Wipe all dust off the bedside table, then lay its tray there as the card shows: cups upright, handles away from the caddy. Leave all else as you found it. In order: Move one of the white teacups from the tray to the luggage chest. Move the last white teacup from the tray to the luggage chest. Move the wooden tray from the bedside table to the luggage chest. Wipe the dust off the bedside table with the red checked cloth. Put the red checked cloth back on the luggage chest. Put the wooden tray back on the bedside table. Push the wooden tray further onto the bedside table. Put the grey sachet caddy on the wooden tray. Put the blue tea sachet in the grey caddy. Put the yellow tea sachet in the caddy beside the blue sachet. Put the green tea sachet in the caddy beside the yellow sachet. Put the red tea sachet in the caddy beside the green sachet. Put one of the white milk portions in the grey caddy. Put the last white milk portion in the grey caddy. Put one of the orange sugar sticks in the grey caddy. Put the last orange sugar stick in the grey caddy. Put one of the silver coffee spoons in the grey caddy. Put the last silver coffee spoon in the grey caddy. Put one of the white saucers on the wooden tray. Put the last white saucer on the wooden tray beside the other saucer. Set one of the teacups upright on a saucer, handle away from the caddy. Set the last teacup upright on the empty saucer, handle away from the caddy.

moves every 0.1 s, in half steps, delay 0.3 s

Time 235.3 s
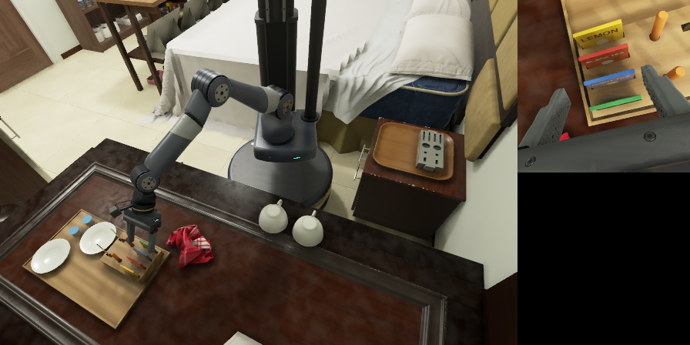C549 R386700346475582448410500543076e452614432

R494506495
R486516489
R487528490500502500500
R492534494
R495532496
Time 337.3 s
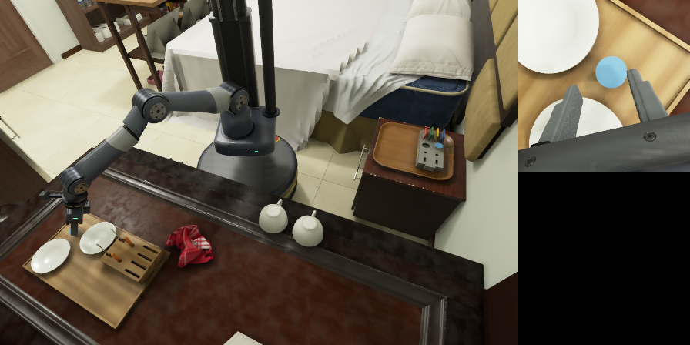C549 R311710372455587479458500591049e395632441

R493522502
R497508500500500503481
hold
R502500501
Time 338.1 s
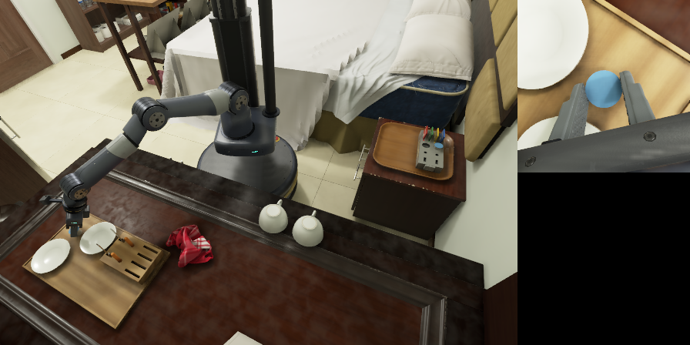C549 R306717373454586480459500591035e392640440

R500482500
R503464500
R504446501
R505438504
R504446505
R506460505
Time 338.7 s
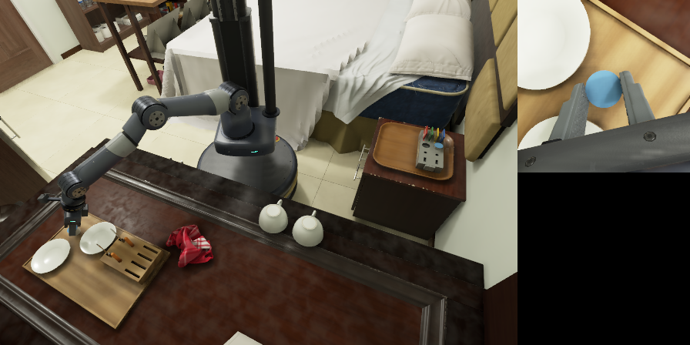C549 R306714373454586480459500591034e392638440

R505480504
R502490501
hold
hold
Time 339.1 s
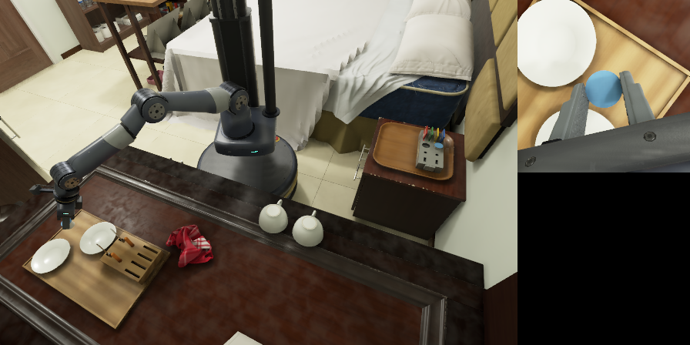C549 R307703374454586480459500591034e394632442

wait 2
R511486506
R520472510
R530454513
R538444516
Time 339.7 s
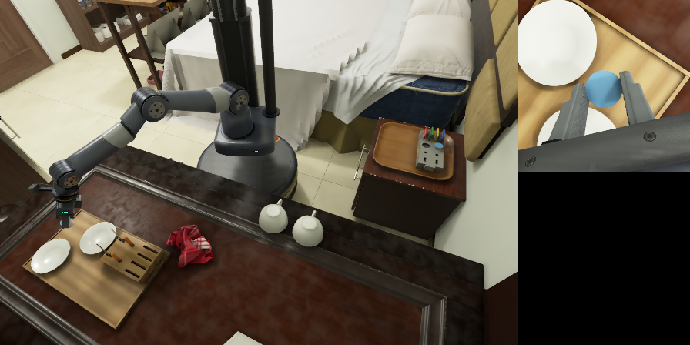C549 R307702374454586480459500591034e394632442

R543442520
R543446520
R534458515
R522472511
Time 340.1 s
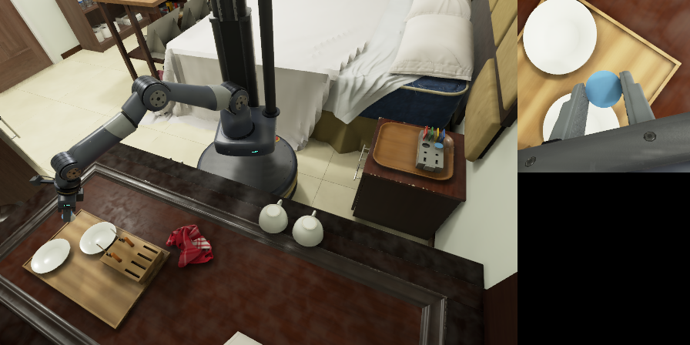C549 R313694376454586479459500591034e399621445

R512486507
hold
hold
hold
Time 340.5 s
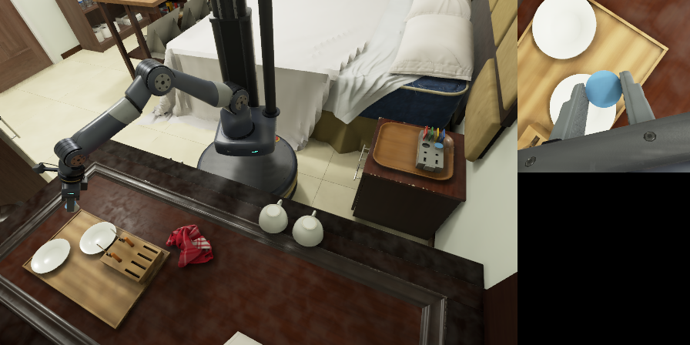C549 R320685380454586480459500591034e405611449

hold
B500501500
B502509500
B506523500
B510537500
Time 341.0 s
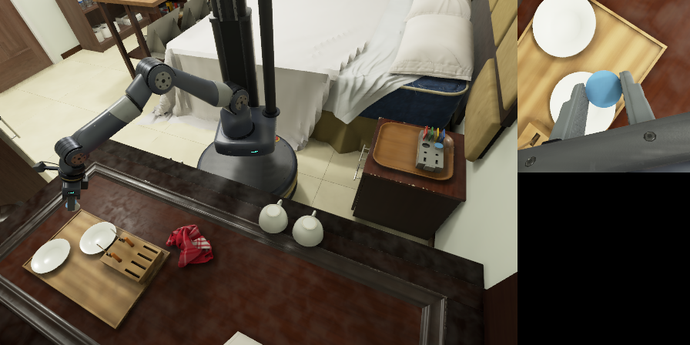C549 R321685380454586480459500591034e405610449

B513547500
B513552500
B513551500
B511543500
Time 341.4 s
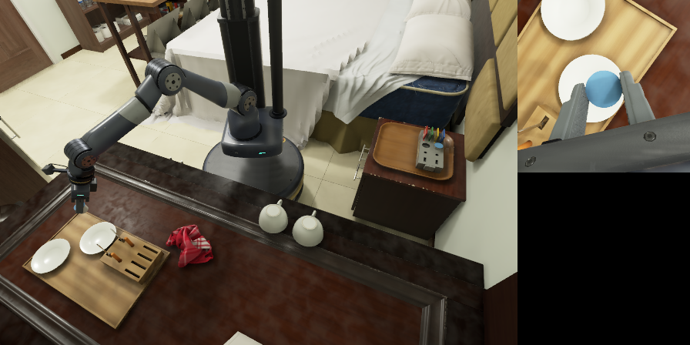C549 R332685376454586480459500591034e414610446

B508530499
B504514499
hold
hold
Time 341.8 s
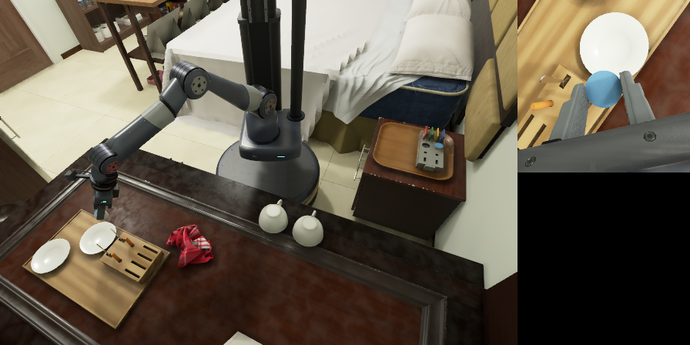C549 R353685369454586480459499591034e437610438

hold
hold
R520498500500496500500
R541498498500492500500
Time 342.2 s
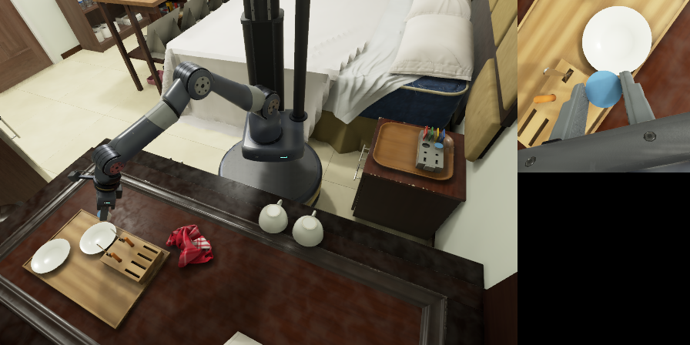C549 R353685369454586480459500591034e438610438

R567496498500488500500
R588498499500484500500
R610500503500480500500
R626502505500476500500
R634500505501474498500
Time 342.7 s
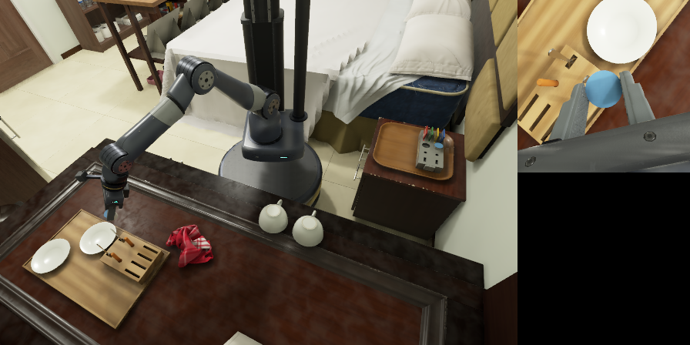C549 R361685368455586477454499589034e442606440

R637498507501474498500
R637500510500474497500
R635504513500474497500
R636506515501474498500
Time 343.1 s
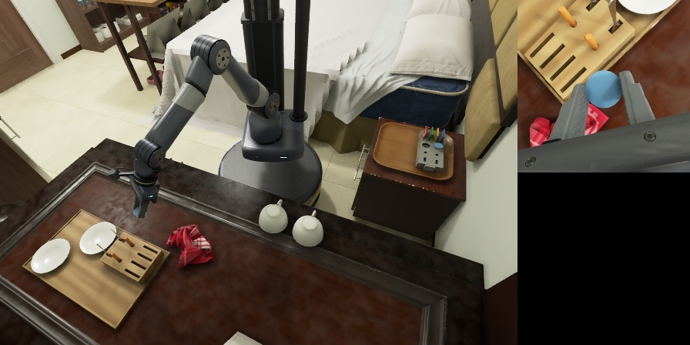C549 R391685369460586469438499578034e460591448

R641506515500474500500
R640508517500474500500
R638510519501474498500
R639510521501474498500
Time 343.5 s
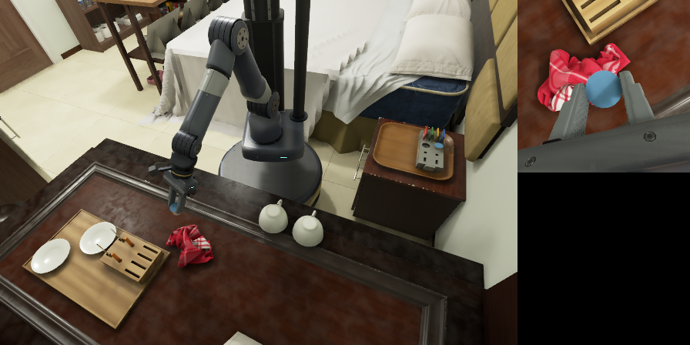C549 R417686372466586463426499567034e469585454

R635510523500474497500
R632510527500474497500
R631510528501472498500
R632510531501472498500
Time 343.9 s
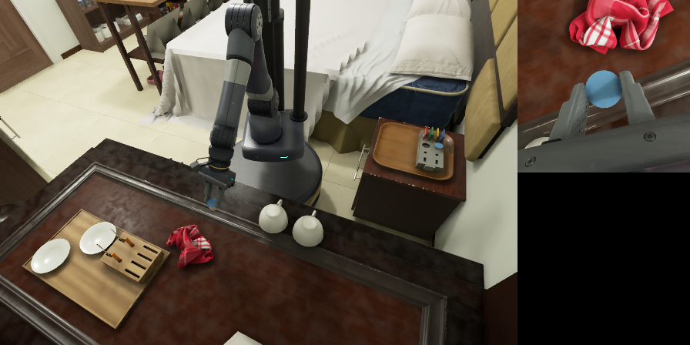C549 R447688377473586457414499551034e480581462

R635512533501472498500
R636516532501472498500
R636518532500474497500
R635518536500474497500
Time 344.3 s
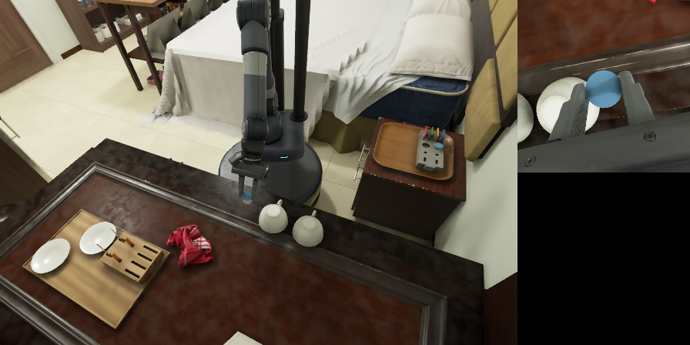C549 R475690383482586453406499533034e487578470

R634516541501472498500
R633514542501472498500
R632514544501474498500
R632516547501472498500
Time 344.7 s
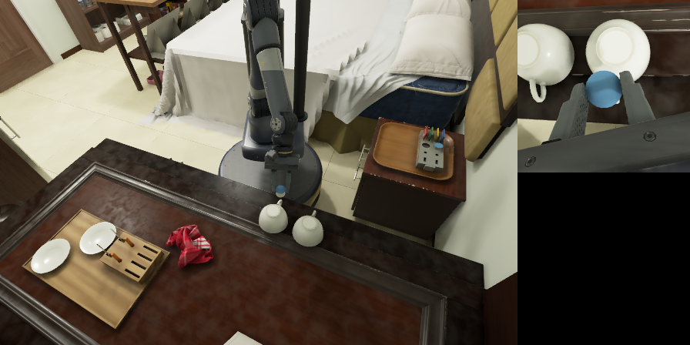C549 R504693391492586450401499514034e493578473

R631520548501472498500
R632522551501472498500
R632520551501474498500
R630518553501474498500
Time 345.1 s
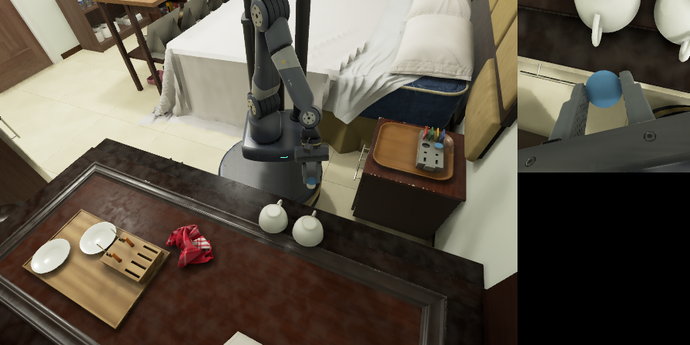C549 R532696401502586450400499494034e500579472

R626518555501474498500
R626520555500472497500
R628524556500472497500
R627526560501474498500
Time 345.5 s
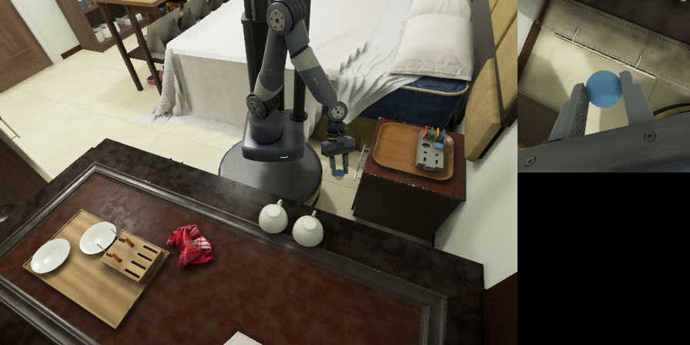C549 R560701413512587452403499474034e512582471

R625526563501474498500
R622528564501474498500
R622528564500472500500
R620528567500474500500
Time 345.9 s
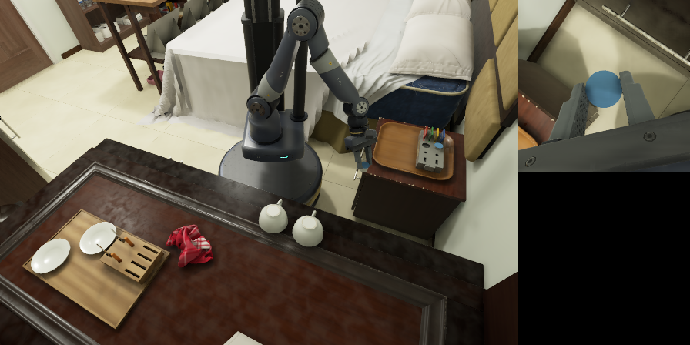C549 R590707428522587456411499454034e531589473

R619526571501474498500
R618526576501474498500
R616526582501474498500
R615526583500474497500
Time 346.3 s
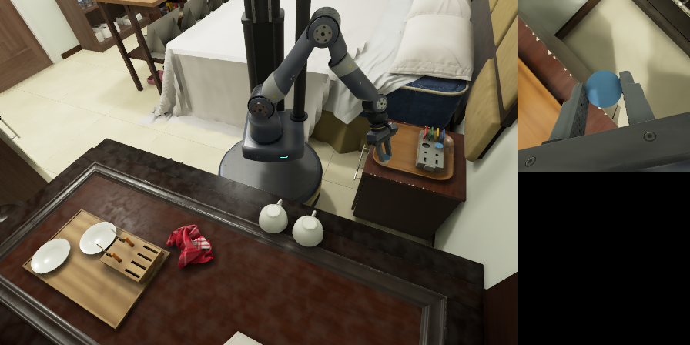C549 R612712441529587460421499439034e542596476

R613526579500474497500
R611526578501474498500
R610528580501474498500
R607528580501474498500
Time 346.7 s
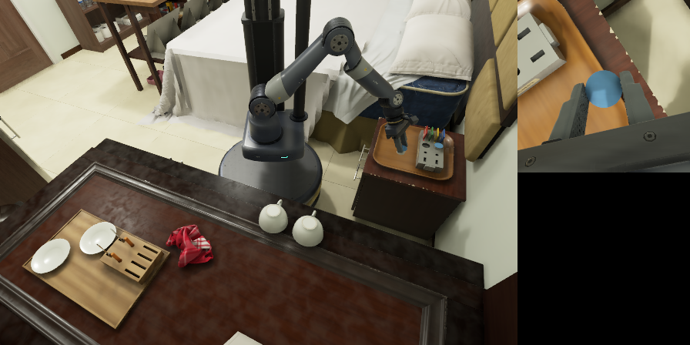C549 R636718458537587467434499425034e556607483

R602530577500476500500
R585536564501480498500
R562542547501486498500
R534542525501492498500
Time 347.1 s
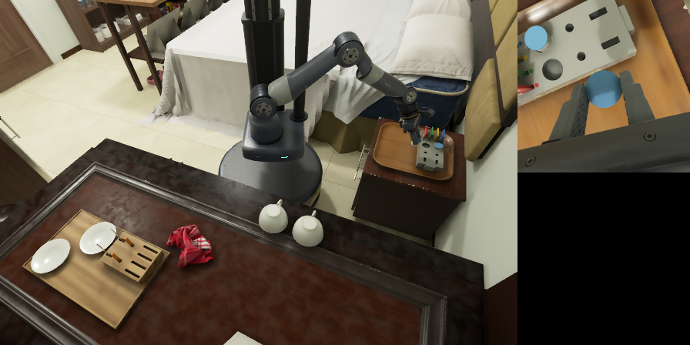C549 R660724476542587475449500414034e567622490

R511538508
R503522500
hold
hold
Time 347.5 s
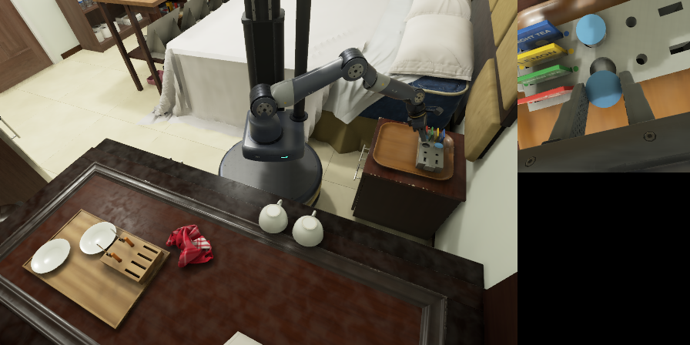C549 R673733487545587480459500409034e574638494

hold
R498498499
hold
R496498499
hold
R497498498
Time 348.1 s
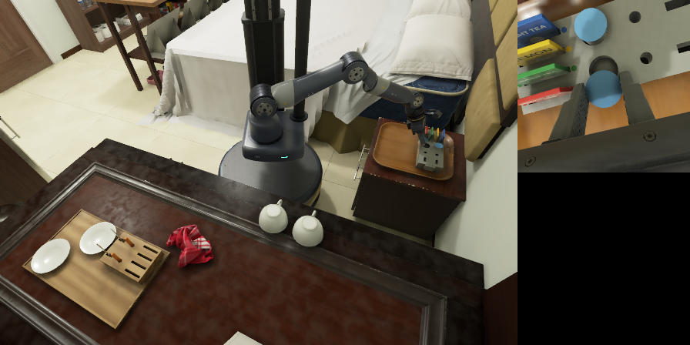C549 R674736487545587480459500409034e575641494

hold
hold
R511496496498500499500
R520494493
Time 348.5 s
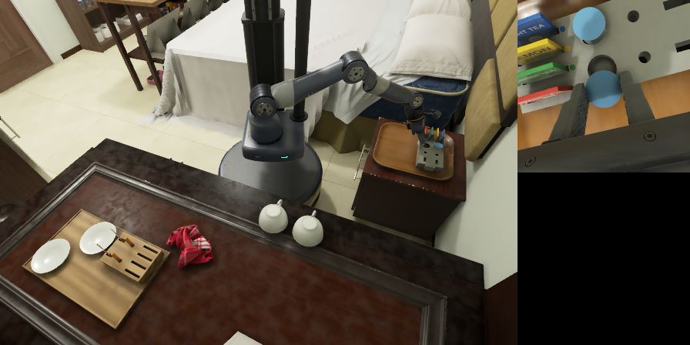C549 R673736487545587480459500409034e575640494

R523494490501500498500
R518496489
R510498493500500497500
R503502500
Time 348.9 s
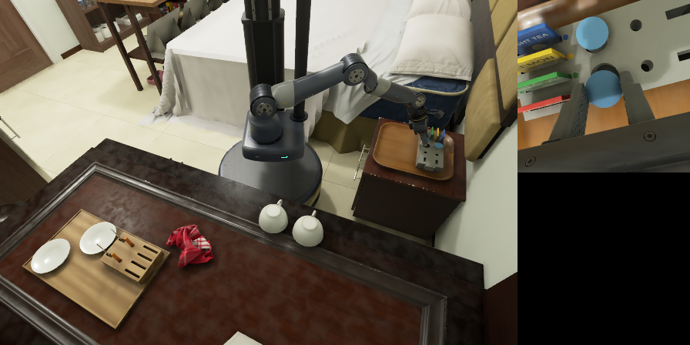C549 R676735486546587480459500409034e575642494

R499508502
R498512499
R498516499
R498518499
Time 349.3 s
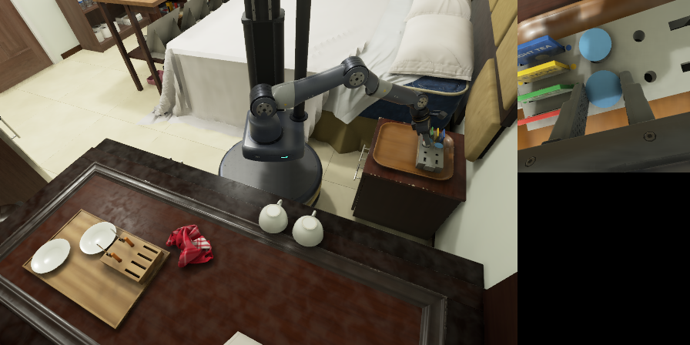C549 R678736485547586480459501409034e576645493

R499512502
hold
hold
R498498499
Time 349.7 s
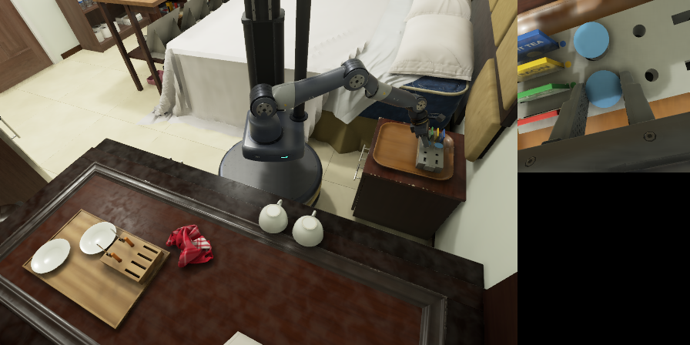C549 R678740485547586480459501409034e577647493

hold
R501496498
R502496497502500501514
R500498497502500501507
hold
R497500500
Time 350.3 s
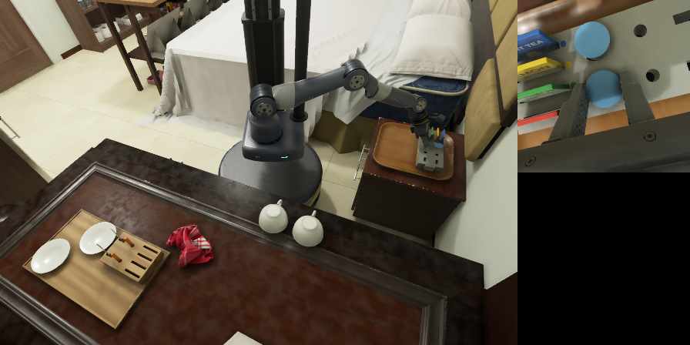C549 R679739485547586480459501409035e577648493

hold
hold
hold
hold
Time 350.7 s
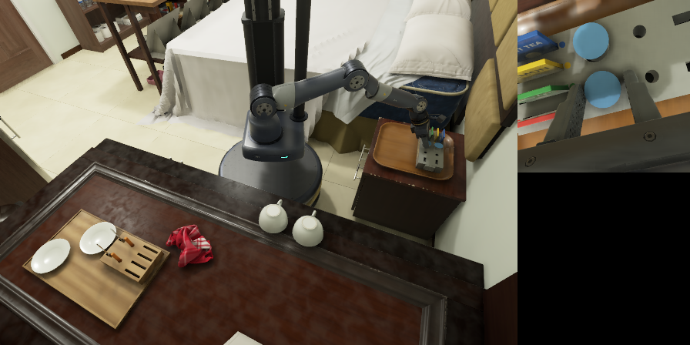C549 R678740484546586480459501409041e577648492

hold
R499480502
R495462496
R474452478500504500500
R451452456500510500500
R429456434500514500500
R411464418499518502500
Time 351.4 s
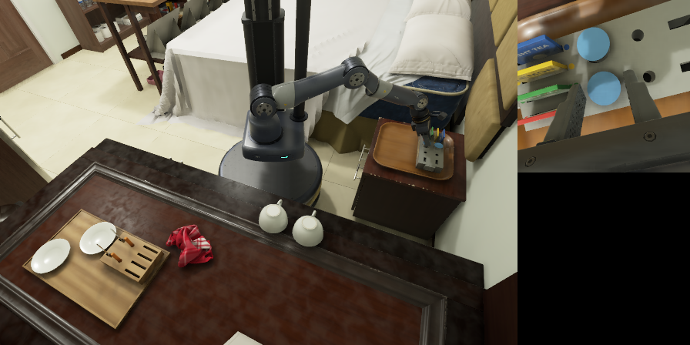C549 R677735484546586480459501409041e576645492

R400466413499520502500
R399466414500522500500
R397466418500522500500
R396468422500522500500
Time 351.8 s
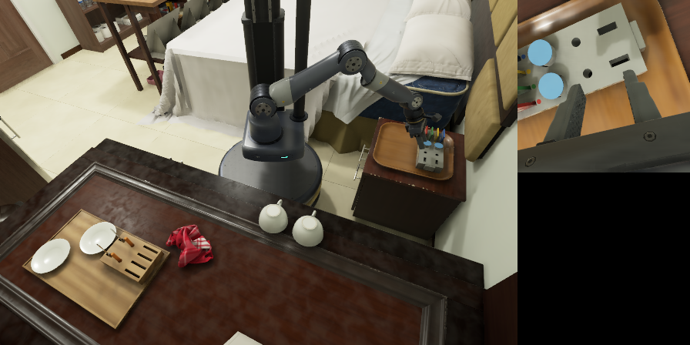C549 R661726469543586475449500414041e569627487

R393470422499522502500
R390474420499522502500
R392472421499522502500
R390468420500522500500
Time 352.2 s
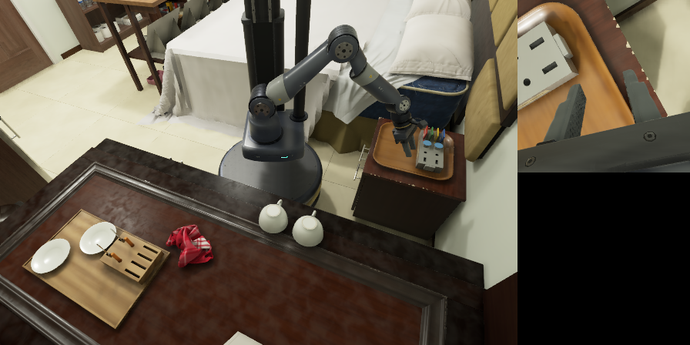C549 R639719451539586468436501423041e558610479

R388470423500522500500
R385472424499522502500
R385474427499522502500
R384474428500522500500
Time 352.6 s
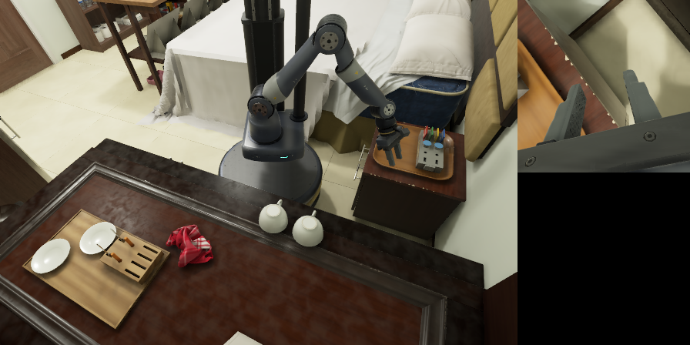C549 R616713434534586462424501435041e546599472

R383476433500522500500
R380476433499522502486
R381476436500522503500
R380476437500522503500
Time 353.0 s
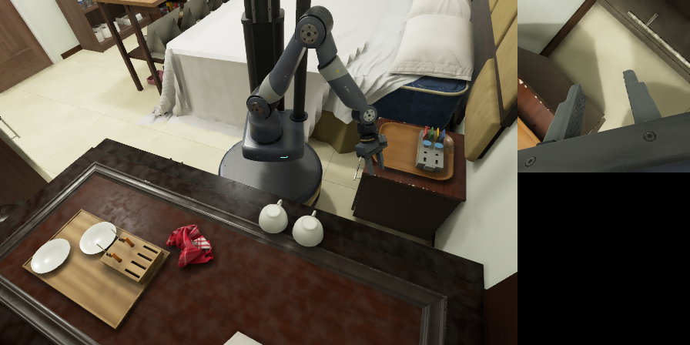C549 R591708418527586458415501448041e531590467

R378480439499522502500
R378484443499522502500
R375482444500524500500
R376480445500524500500
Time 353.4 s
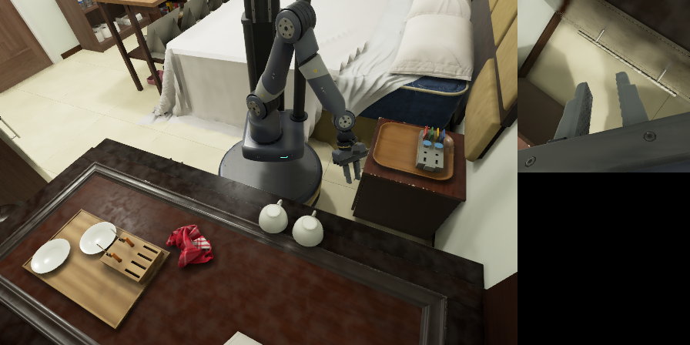C549 R562703402519587454407501464027e514584464

R376480445499522502500
R375480447499522502500
R370480450499522502500
R368480453499522502500
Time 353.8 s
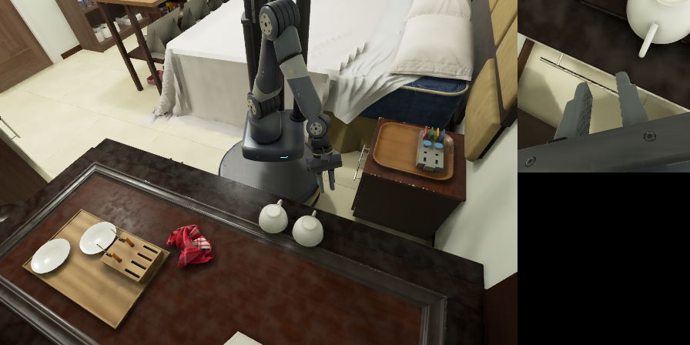C549 R539699392512587452402501478027e505582464

R365480454499522502500
R368478456499522502500
R364480458500524503500
R363482460500524503500
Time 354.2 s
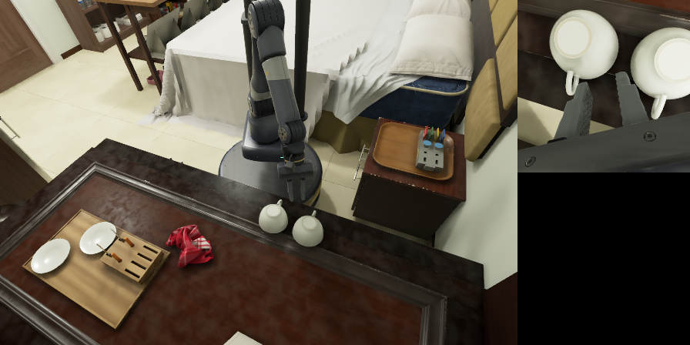C549 R507695380503586450400501496027e493580463

R363488463500522500500
R361488466500522500500
R362490467499522502500
R367490468499522502500
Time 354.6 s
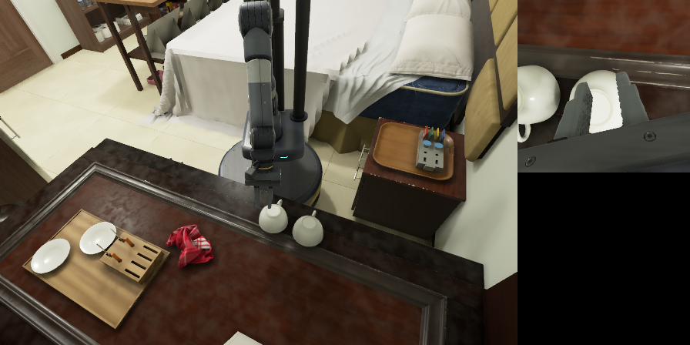C549 R482692373495587450401500511027e488581462

R364492471499522502500
R364494475500522503500
R360496477500522503500
R361496479500522500500
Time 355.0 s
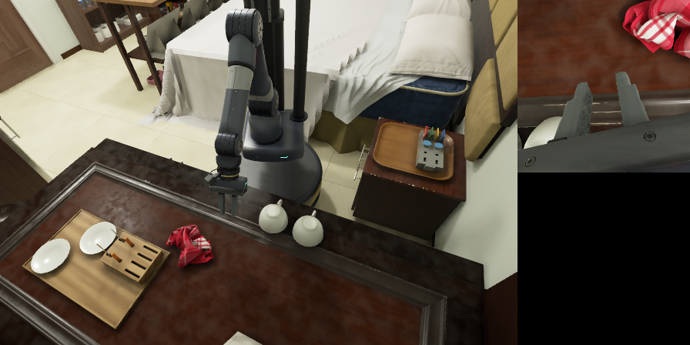C549 R450690365487587452404501528027e477584454

R360496480500522500500
R363494483499522502500
R366494485499522502500
R365494487499522502500
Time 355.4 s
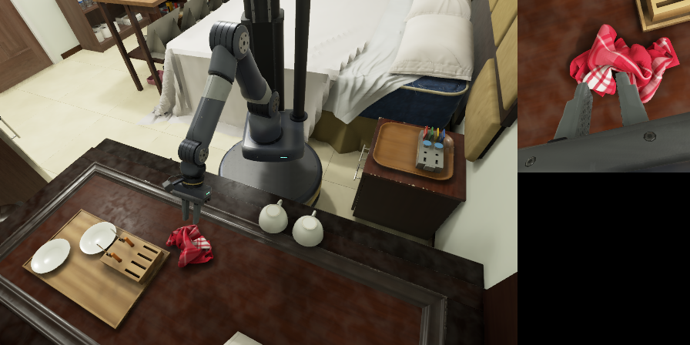C549 R423689361480587455409501542027e468588449

R370496490502520501500
R373500493502520501500
R394512495499516502500
R420522497499512502500
